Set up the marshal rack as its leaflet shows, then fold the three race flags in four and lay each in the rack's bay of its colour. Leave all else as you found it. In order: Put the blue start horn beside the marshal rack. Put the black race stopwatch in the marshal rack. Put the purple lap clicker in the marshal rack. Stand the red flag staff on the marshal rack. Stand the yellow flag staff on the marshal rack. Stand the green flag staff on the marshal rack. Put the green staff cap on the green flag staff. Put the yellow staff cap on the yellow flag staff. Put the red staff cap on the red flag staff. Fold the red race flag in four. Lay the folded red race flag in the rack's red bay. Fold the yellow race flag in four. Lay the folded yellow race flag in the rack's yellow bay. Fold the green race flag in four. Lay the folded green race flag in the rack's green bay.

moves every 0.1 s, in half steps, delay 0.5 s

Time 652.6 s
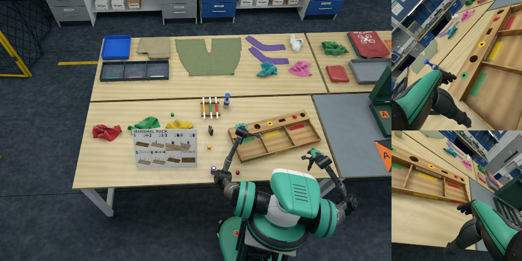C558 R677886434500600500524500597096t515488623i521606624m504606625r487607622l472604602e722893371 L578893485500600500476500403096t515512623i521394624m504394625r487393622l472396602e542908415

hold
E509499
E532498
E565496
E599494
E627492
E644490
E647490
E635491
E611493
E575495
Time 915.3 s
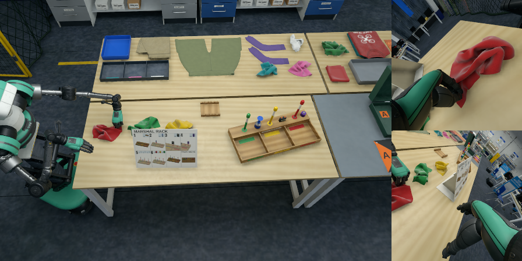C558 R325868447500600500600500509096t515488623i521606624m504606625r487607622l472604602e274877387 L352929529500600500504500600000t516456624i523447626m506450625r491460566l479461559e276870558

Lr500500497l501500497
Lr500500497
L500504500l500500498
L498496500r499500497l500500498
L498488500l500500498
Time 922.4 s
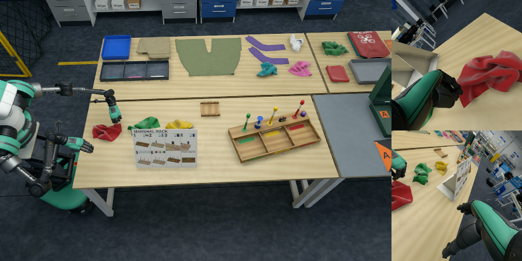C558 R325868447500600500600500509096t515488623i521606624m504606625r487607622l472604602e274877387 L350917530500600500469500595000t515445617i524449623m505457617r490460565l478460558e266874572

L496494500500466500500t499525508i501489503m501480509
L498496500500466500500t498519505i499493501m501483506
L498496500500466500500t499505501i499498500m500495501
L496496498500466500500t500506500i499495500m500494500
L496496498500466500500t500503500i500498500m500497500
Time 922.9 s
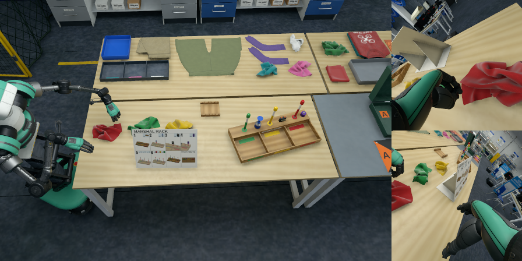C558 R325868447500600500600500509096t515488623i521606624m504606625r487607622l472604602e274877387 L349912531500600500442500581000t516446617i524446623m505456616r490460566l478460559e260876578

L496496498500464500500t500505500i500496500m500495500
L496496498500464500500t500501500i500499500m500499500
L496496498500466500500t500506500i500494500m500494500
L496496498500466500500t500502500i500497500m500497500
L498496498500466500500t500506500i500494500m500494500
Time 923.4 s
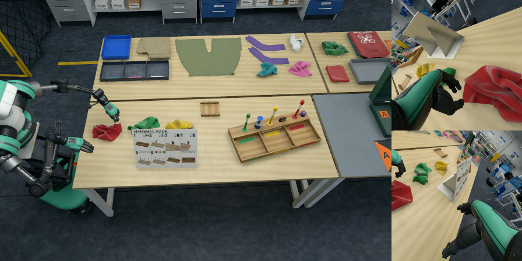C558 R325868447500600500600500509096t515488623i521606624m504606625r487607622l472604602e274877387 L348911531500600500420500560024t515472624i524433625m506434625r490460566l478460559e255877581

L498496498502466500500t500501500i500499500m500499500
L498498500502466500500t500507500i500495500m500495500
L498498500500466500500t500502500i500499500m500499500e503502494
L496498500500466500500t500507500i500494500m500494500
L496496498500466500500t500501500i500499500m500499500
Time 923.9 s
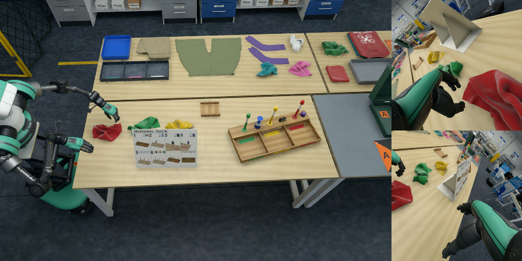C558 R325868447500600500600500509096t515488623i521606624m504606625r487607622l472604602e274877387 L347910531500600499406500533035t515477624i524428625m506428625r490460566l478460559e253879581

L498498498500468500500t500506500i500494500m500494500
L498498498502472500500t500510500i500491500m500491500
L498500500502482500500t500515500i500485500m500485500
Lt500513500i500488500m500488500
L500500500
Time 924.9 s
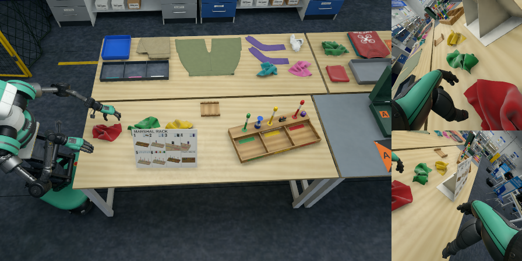C558 R325868447500600500600500509096t515488623i521606624m504606625r487607622l472604602e274877387 L347910530500600500401500486077t514499624i524407626m506407625r490460566l478460559e255882576

Lt500509499i498494500m498491500r497483545l500497531
Lt500509499i498494499m498490500r494449553l496469547
Li499495499r498436535l490441536
Lr500455512l493440512
Lr502477499l498468497
Lm500499500r501491498l501488495
Lt500494501i500504501m500502500r500498499l501499499
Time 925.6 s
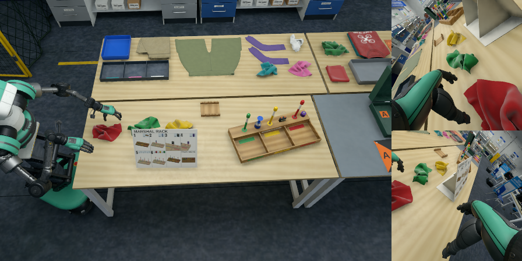C558 R325868447500600500600500509096t515488623i521606624m504606625r487607622l472604602e274877387 L347910530500600500401500487094t515508624i522399626m505399625r489455599l481462580e255882576

L500500500500498500500t500489501i500510501m500508500r500507499l500503502
L500502500500494500500t500485501i500514501m500512500r500512500l500509504
L498504498500492500500t500487500i500512500m500512500r500511500l500511504
L498506498500490500500t500488500i500511500m500512500r500512500l501506502
L498506498500488500500t500488500i500511500m500512500r500512500l500507501
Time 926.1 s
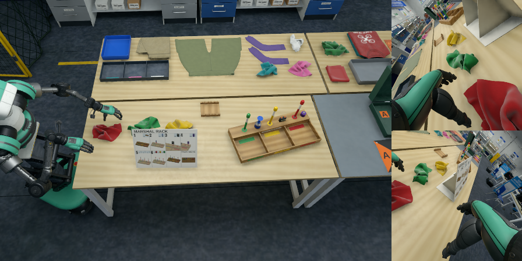C558 R325868447500600500600500509096t515488623i521606624m504606625r487607622l472604602e274877387 L347910530500600500401500487096t515512623i521395624m504394625r488395622l472400605e255882576

L498506498500488500500t500492500i500510500m500512500r500512500l500507501
L498506498500488500500t500495500i500504500m500505500r500505500
L498506500500488500500t500498500i500503500m500505500r500504500l500504500
L500506500500488500500t500496500i500503500m500501500
L500506498500488500500t500501500i500501500r500501500l500500499
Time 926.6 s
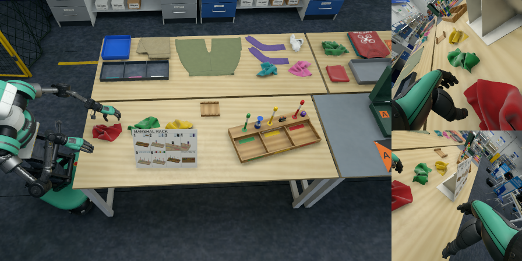C558 R325868447500600500600500509096t515488623i521606624m504606625r487607622l472604602e274877387 L347911530500600500402500481065t515492624i521413626m504411625r488411622l472410609e256882575

L500508498500488500500t500496500i500503500m500502500r500501500l500501500
L498508498500490500500t500501500i500499500
L500506500500490500500m500501500l500501500
L500506500500490500500i500499500
L500516498
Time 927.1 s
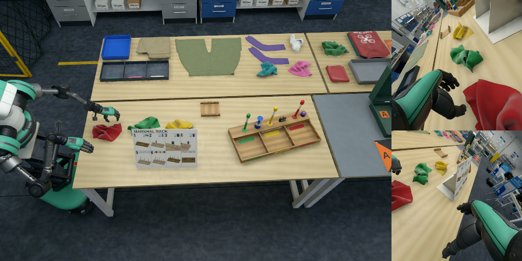C558 R325868447500600500600500509096t515488623i521606624m504606625r487607622l472604602e274877387 L347912530500600500405500470048t515484624i521422626m504420625r488420622l472419609e256884573

L500530498
L500540496
L498542496
L498540498
L498536498
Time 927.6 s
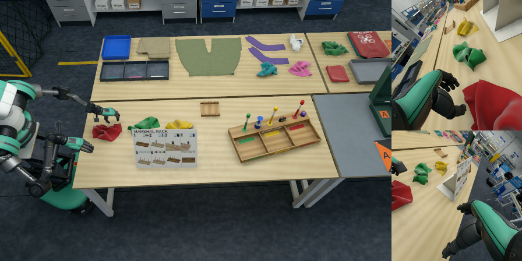C558 R325868447500600500600500509096t515488623i521606624m504606625r487607622l472604602e274877387 L347914529500600500408500462048t515485624i521422626m504422625r488421622l472420609e257885571

L500530498
L500524498
L500520498
L500516498e502498502
hold
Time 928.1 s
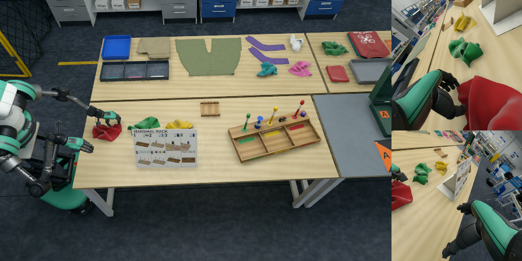C558 R325868447500600500600500509096t515488623i521606624m504606625r487607622l472604602e274877387 L347924529500600500408500462048t515485624i521422626m504421625r488421622l472419609e255887570

L500508500
hold
Li500499500
hold
Li500501500r500504500l500503500
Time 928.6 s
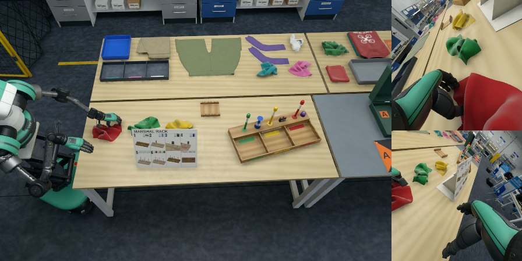C558 R324868447500600500600500509096t515488623i521606624m504606625r487607622l472604602e274877387 L347929528501600500408501461048t515485624i521422625m504422625r488421622l472419609e254889569

Lt501491499i500505500m500502500r500506500l500506500
L498506500t502481497i500510499m500505499r500506500
Lt502473494i500514498m500507499
Lt502472491i500517496m500510498r500504500l500504500
Lt501483495m500508499r500506500l500506500
Lt500495500i500507499m500506500r500507500l500507500
Lt499504503i500501501m500504501r500507500l500507500
Lt499505503i500502501r500506500l500506500
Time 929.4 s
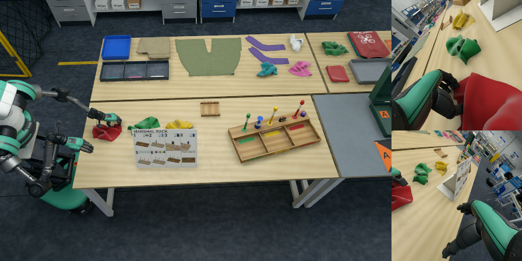C558 R325868447500600500600500509096t515488623i521606624m504606625r487607622l472604602e274877387 L347929528501600500408501461038t515478624i521426625m504424625r488426622l472425609e254888569

Lt499505503m500502501r500505500l501505500
Lt500498500i500503500m500503500r500504500l501504500
Li500503499m500503500r500503500
Lt500498499i500502500r500503500l500503500
Lt500502501i500500501m500501501
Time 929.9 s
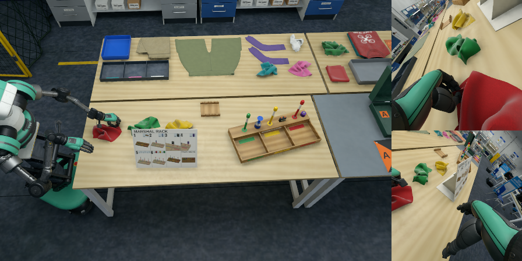C558 R325868447500600500600500509096t515488623i521606624m504606625r487607622l472604602e274877387 L347929528501600500408500462002t517455619i521441623m504435623r488435622l472433609e254888569

Lt500505502i500499501m500500501
Lt500506502i500498501r500501500l500501500
Lt499505502r500502500l500501500
Lt499504502m500499501
Li500497501l500501500
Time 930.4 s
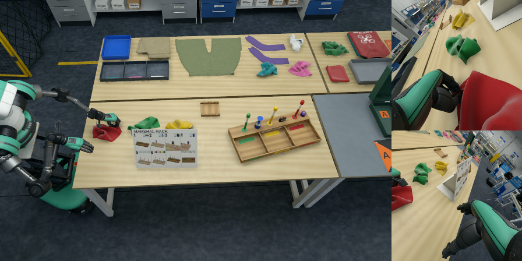C558 R325868447500600500600500509096t515488623i521606624m504606625r487607622l472604602e274877387 L347929528501600500408500462002t516458620i521443623m504439623r488441622l473439609e254888569

Lt500499500i500499501m500500501
Lt500495499i500503500m500502500l500501500
Lt501488496i500506498m500504499r500501500l500501500
Lt502479491i499511496m500507498l500502500
Lt504473486i499515494m500509497r500502500
Lt504473485i499516493
Lt504472485m500507497l500501500
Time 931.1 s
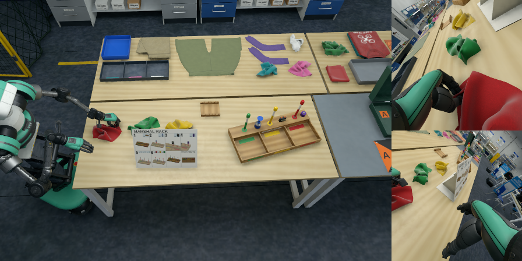C558 R325868447500600500600500509096t515488623i521606624m504606625r487607622l472604602e274877387 L347929528501600500408500462008t515463623i521442624m504439624r488444622l472442609e254888569

Li499517493m501507497r500502500l500502500
Lt504472485i499518493m501508497
hold
Lt506471484i502519492r500501500l500501500
Lm500509496r500501500l500501500
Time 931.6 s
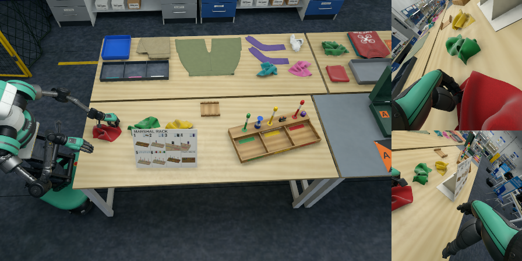C558 R325868447500600500600500509096t515488623i521606624m504606625r487607622l472604602e274877387 L347929528501600499408500462000t515457622i520444624m504444624r488446622l472444609e254888569

L500502502
L498492502r500501500
L496482502t506470484i503519492l500501500
L496468502500502500500
L494456501t506470484
L494442501500504500500i501520492m501509496r500501500
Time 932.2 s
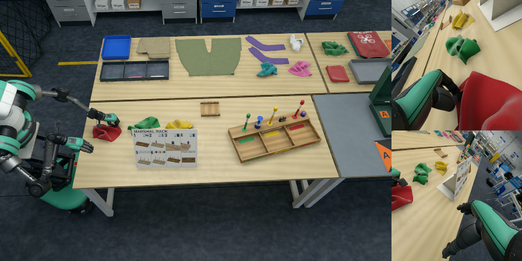C558 R325868447500600500600500509096t515488623i521606624m504606625r487607622l472604602e274877387 L347929528501600499408500462000t513457622i517445624m504445624r488448622l472446609e254888569

L492434499500504500500i501521491
L492428497496506500500t505470483l501501500
L491426493490506497500m501509496r500501500
L489426487486506497500t506469483
L488426483484508497500i501521491l500501500
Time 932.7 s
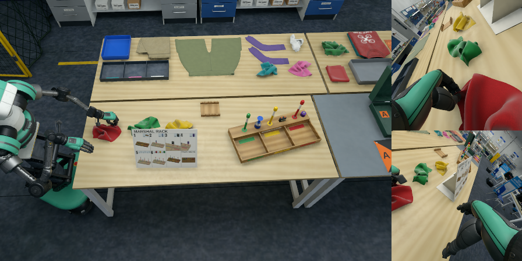C558 R325868447500600500600500509096t515488623i521606624m504606625r487607622l472604602e274877387 L346923528500600500407500462000t514457622i519444625m503445625r488449622l472447609e255887571

L490426481482508496500e505486511
L490426483480508494500r500501500
L488428483480508494500i498522490l500501500
L488430483480508494500t504469482
L487430485482508494500
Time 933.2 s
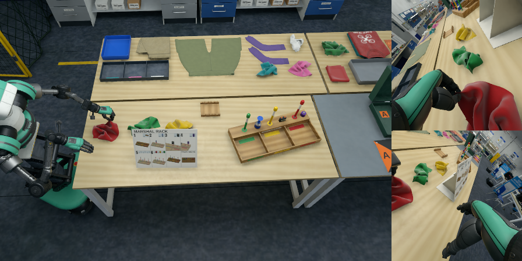C558 R325868447500600500600500509096t515488623i521606624m504606625r487607622l472604602e274877387 L344906527502600494406500467000t514457622i518444625m503447624r488450622l473448609e256884573

L489430485480508496500
L489428487480508496500
L491428489480508496500
L493426489478508496500
L495426489476510496500
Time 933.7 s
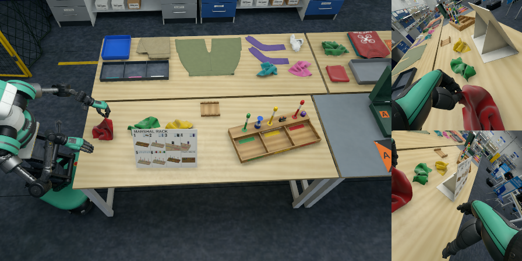C558 R325868447500600500600500509096t515488623i521606624m504606625r487607622l472604602e274877387 L341887521506597478404500473000t515456622i520444626m503448624r488451622l472449609e257881575

L495424493476510498500
L494424495478510498500
L494426495478508498500
L494430495476508496500
L496428496476508496500
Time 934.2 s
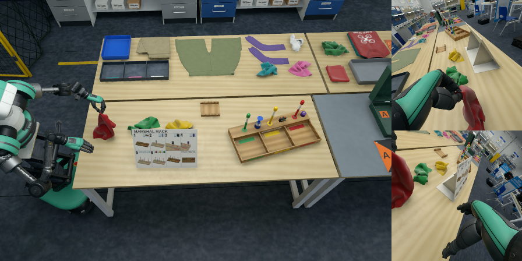C558 R325868447500600500600500509096t515488623i521606624m504606625r487607622l472604602e274877387 L338869517508592461402500480000t514456622i520444626m503448624r488451622l472450609e260879574

L498430496478508498500
L498438496482508498500
L497452494484506499500
L496464496488504497500
L498472498490504497500
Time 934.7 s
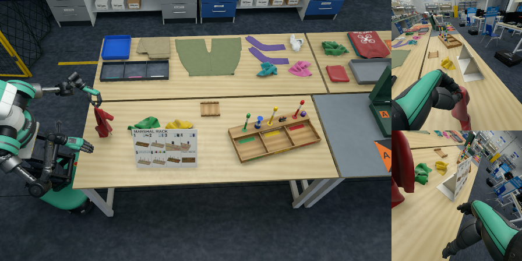C558 R325868447500600500600500509096t515488623i521606624m504606625r487607622l472604602e274877387 L337850515506582443401499488000t514456622i520444626m503448624r488451622l472450609e264876572

hold
hold
hold
hold
hold
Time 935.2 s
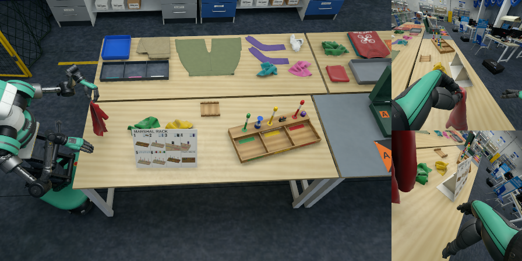C558 R325868447500600500600500509096t515488623i521606624m504606625r487607622l472604602e274877387 L336835514504572431400500494000t514456622i520444626m503448624r488451622l472450609e269872570

hold
hold
hold
hold
hold
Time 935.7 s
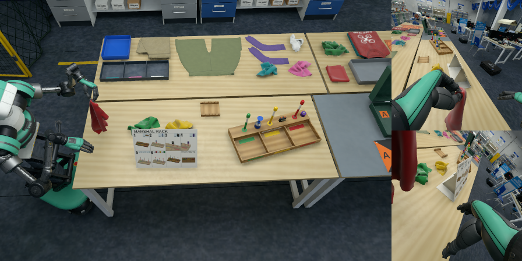C558 R325868447500600500600500509096t515488623i521606624m504606625r487607622l472604602e274877387 L336834514504570429400501495000t514456622i520444626m503448624r488451622l472450609e269872569

hold
hold
hold
hold
hold
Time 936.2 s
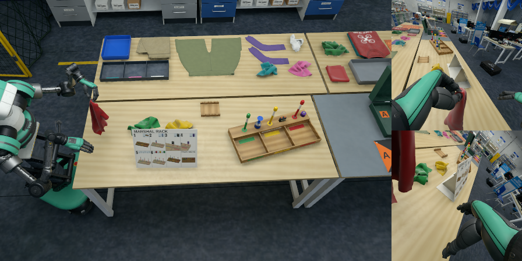C558 R325868447500600500600500509096t515488623i521606624m504606625r487607622l472604602e274877387 L336834514504570429400500495000t514456622i520444626m503448624r488451622l472450609e269872569

hold
hold
hold
hold
hold
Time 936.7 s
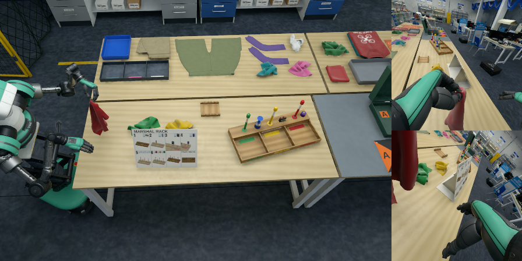C558 R325868447500600500600500509096t515488623i521606624m504606625r487607622l472604602e274877387 L336834514504570429400500495000t514456622i520444626m503448624r488451622l472450609e269872569

hold
hold
hold
hold
hold
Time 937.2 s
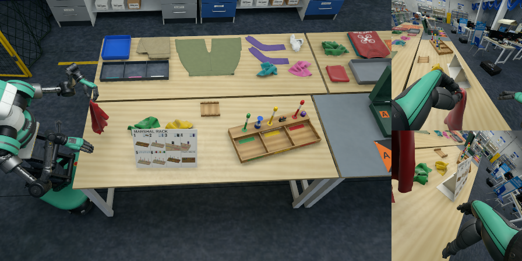C558 R325868447500600500600500509096t515488623i521606624m504606625r487607622l472604602e274877387 L336834514504570429400500495000t514456622i520444626m503448624r488451622l472450609e269872569

hold
hold
hold
hold
hold
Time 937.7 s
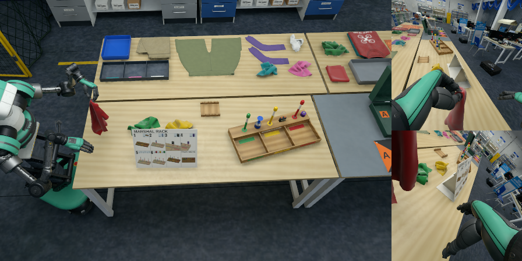C558 R325868447500600500600500509096t515488623i521606624m504606625r487607622l472604602e274877387 L336834514504570429400500495000t514456622i520444626m503448624r488451622l472450609e269872569

hold
hold
hold
hold
hold
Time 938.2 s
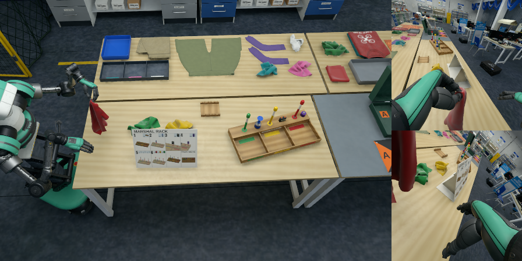C558 R325868447500600500600500509096t515488623i521606624m504606625r487607622l472604602e274877387 L336834514504570429400500495000t514456622i520444626m503448624r488451622l472450609e269872569

hold
hold
hold
hold
hold
